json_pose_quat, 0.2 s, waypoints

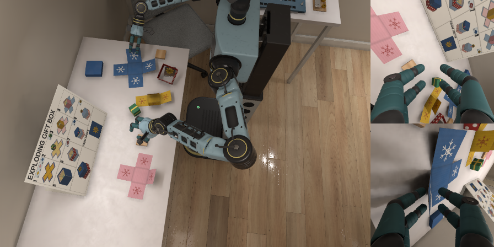R 532 -129 856, 14 69 -71, -18 73 66, 22, tips 19 -19 131, 19 19 131, -19 19 131, -19 -19 131. L 396 372 982, 61 -9 -79, 68 -45 58, 28, tips 19 22 131, 19 -22 131, -19 -21 131, -19 22 131. Base. Camera 165 760 2118, 3 -37 -93, -99 -13 2
{"right": {"position": [0.532, -0.129, 0.856], "rotation": [0.098, -0.058, 0.924, 0.365], "gripper": 0.022, "thumb": [0.019, -0.019, 0.131], "index": [0.019, 0.019, 0.131], "middle": [-0.019, 0.019, 0.131], "ring": [-0.019, -0.019, 0.131]}, "left": {"position": [0.396, 0.372, 0.982], "rotation": [0.203, 0.814, 0.481, 0.254], "gripper": 0.028, "thumb": [0.019, 0.022, 0.131], "index": [0.019, -0.022, 0.131], "middle": [-0.019, -0.021, 0.131], "ring": [-0.019, 0.022, 0.131]}, "base": [0.000, 0.000, 0.000]}

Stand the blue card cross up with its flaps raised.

{"right": {"position": [0.533, -0.123, 0.850], "rotation": [0.098, -0.058, 0.923, 0.368], "thumb": [0.019, -0.018, 0.131], "index": [0.019, 0.019, 0.132], "middle": [-0.019, 0.018, 0.131]}, "left": {"rotation": [0.204, 0.814, 0.481, 0.254], "middle": [-0.019, -0.022, 0.131]}}
